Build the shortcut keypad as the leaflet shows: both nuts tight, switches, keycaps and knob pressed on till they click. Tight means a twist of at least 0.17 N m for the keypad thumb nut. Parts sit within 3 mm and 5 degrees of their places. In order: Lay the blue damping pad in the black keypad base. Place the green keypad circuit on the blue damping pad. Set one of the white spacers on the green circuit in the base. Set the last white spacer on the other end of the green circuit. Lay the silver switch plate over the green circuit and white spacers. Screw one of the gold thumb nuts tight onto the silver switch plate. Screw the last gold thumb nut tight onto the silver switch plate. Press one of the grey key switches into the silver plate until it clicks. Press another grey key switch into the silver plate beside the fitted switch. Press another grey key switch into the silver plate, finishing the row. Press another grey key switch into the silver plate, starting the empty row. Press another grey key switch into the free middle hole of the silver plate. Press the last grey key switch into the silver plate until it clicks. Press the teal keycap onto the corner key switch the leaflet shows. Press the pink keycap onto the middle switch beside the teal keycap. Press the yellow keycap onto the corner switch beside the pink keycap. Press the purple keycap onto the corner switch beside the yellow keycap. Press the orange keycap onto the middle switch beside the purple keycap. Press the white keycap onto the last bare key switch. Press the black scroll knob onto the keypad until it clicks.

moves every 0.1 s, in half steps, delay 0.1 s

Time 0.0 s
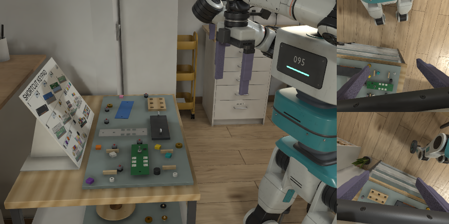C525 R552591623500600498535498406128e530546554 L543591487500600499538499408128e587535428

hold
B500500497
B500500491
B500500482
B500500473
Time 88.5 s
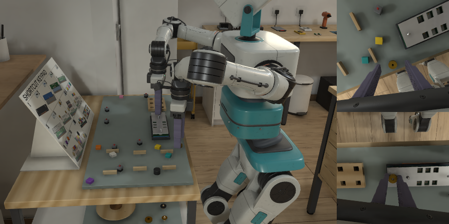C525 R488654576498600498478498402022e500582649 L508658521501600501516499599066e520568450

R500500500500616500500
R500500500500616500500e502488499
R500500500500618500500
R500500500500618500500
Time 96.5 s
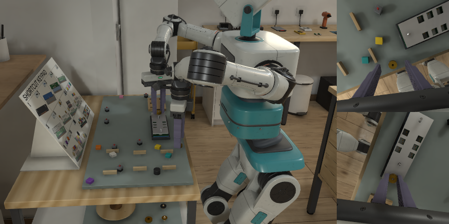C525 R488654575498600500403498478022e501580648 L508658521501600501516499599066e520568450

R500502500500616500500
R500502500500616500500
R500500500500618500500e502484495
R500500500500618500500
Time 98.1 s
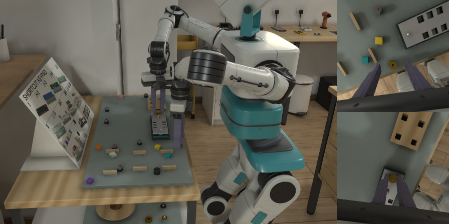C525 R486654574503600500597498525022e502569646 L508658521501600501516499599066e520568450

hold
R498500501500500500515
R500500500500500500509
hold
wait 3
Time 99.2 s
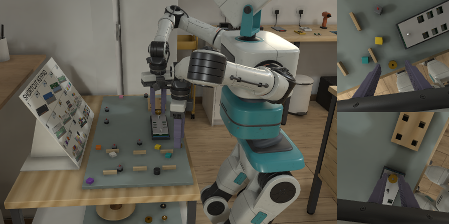C525 R486654574502600500596498527031e502570646 L508658521501600501516499599066e520568450

R500500500500402500500
R500500500500386500500
R500500500498382501500e499510504
R501500502500382500500
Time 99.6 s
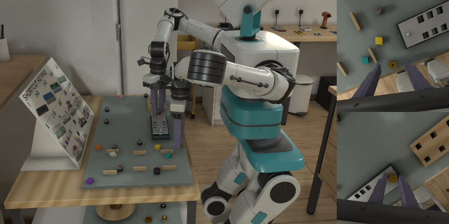C525 R487654574502600501568498573031e502573646 L508658521501600501516499599066e520568450

R500500500500384500500
R500502500500384500500
R498502501500382500500
R500500500500382500500e499508503
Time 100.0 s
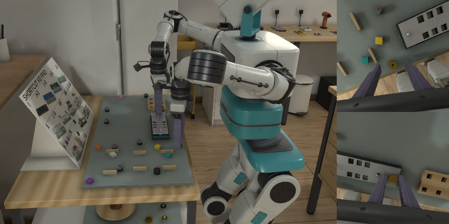C525 R488654574500600502474498596031e501576647 L508658521501600501516499599066e520568450

R500500500500384500500
R500500500500382500500
R500500500500382500500
R500500500500384500500e499508503
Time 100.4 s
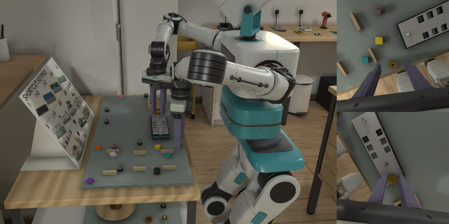C525 R489654575498600502408498539031e501578648 L508658521501600501516499599066e520568450

R500500500500384500500
R500500500500382500500
R500500500500382500500
R500500500500384500500e500504500
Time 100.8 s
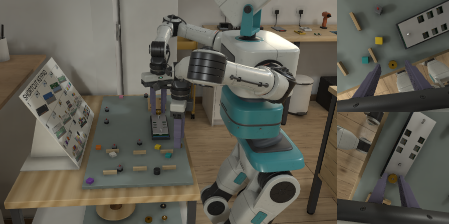C525 R488654576497600500412498452031e500581648 L508658521501600501516499599066e520568450

R501500502502384499500
R500500500502382499500
R500500500500382500500
R500500500500382500500e500502500
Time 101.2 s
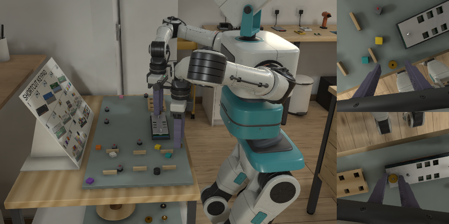C525 R487654576499600498483498401031e500583648 L508658521501600501516499599066e520568450

R500500500500382500500
R499500498500384500500
R500500500500392500500
R500500500500432500500
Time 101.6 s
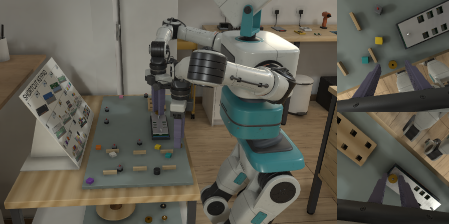C525 R486654575501600498567498425031e500584649 L508658521501600501516499599066e520568450

hold
hold
hold
R500500500500500500495
hold
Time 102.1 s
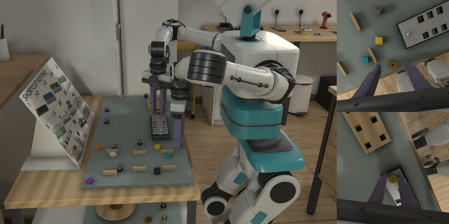C525 R486654575501600498586498448031e500585649 L508658521501600501516499599066e520568450

hold
R500500500500500500495
hold
R500500500500500500495
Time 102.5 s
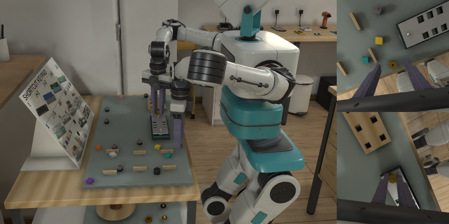C525 R486654575501600498586498449022e500585649 L508658521501600501516499599066e520568450

hold
R500500500500500500495
R500500500500506500500
R500500500500514500500
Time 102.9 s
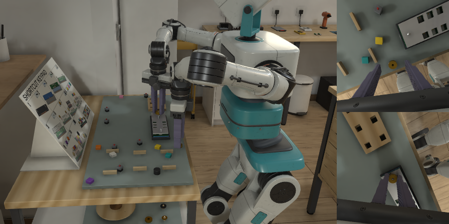C525 R486654575501600498586498449022e500585649 L508658521501600501516499599066e520568450

R500500500500542500500
R500500500500584500500e501486496
R500500500500608500500
R500500500500616500500
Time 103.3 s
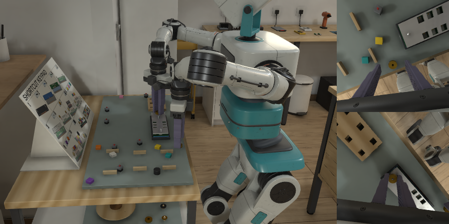C525 R487654575501600498562498422022e500584649 L508658521501600501516499599066e520568450

R500500500500618500500
R500500500500618500500
R500500500500616500500e501488497
R500500500500616500500
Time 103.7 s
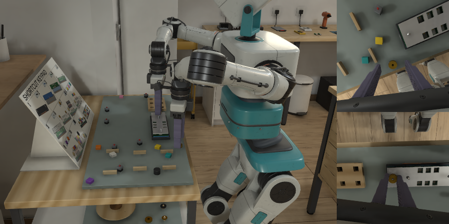C525 R487654576498600498478498402022e500583649 L508658521501600501516499599066e520568450

R500500500500618500500
R500500500500618500500e501486497
R500500500500618500500
R500500500500618500500
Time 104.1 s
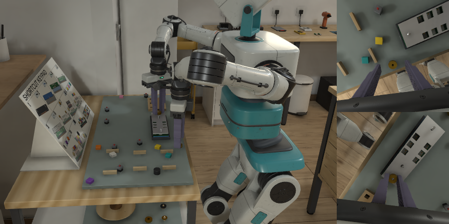C525 R488654575498600500410498456022e500580648 L508658521501600501516499599066e520568450

R500500500500616500500
R500500500500616500500e502488499
R498500501500618500500
R498500501500618500500
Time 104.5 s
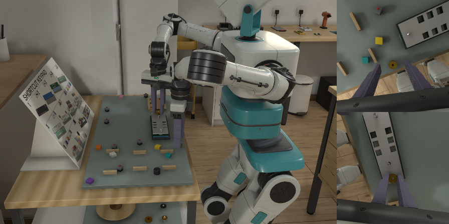C525 R489654574499600502410498543022e501578648 L508658521501600501516499599066e520568450

R498500501500618500500e503484497
R500500500500618500500
R500500500500618500500
R498500501500616500500
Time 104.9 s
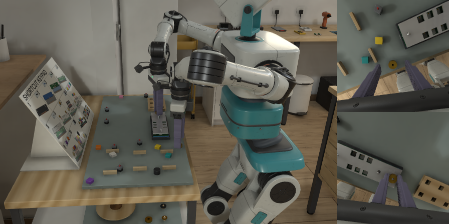C525 R488654574501600502478498598022e501575647 L508658521501600501516499599066e520568450

R498500501500616500500
R498500501500618500500e504484499
R500500500500618500500
R500500500500618500500
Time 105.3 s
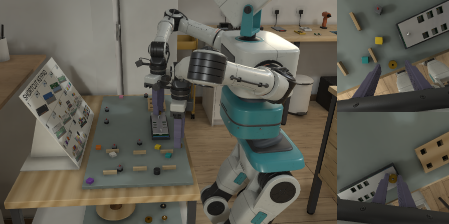C525 R487654574502600501563498578022e502573647 L508658521501600501516499599066e520568450

R500500500500590500500
R500500500502542499500
hold
hold
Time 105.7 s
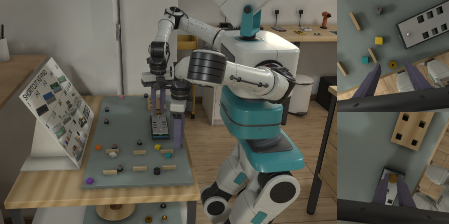C525 R486654574502600499596498526022e502571646 L508658521501600501516499599066e520568450

R500500500500500500514
R500500500500500500509
hold
hold
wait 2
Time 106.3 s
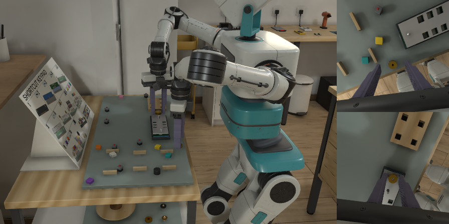C525 R486654574502600500597498525032e502571646 L508658521501600501516499599066e520568450

R500500500500498500500
R500500500500490500500
R500500500500476500500
R500500500500438500500e500500500
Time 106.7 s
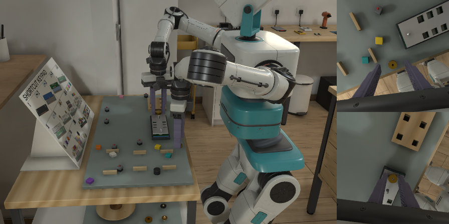C525 R486654574502600500595498531031e502571646 L508658521501600501516499599066e520568450

R500500500500402500500
R500500500500386500500
R498500501500382500500
R500500500500382500500
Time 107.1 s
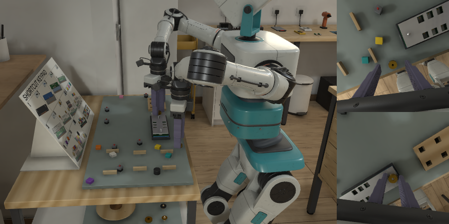C525 R487654574502600501559498581031e502573646 L508658521501600501516499599066e520568450

R500500500498384501500e499510504
R501500502500384500500
R500500500500382500500 L500500500
R500500500500382500500
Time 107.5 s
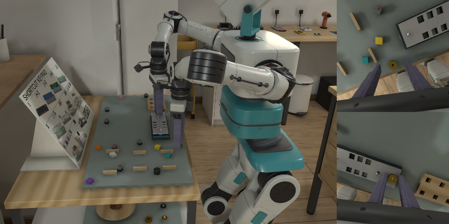C525 R488654574500600503463498593031e501576647 L508658521501600501516499599066e520568450

R500500500500384500500e499510504
R500500500500384500500
R500500500500382500500
R500500500500382500500e499510503
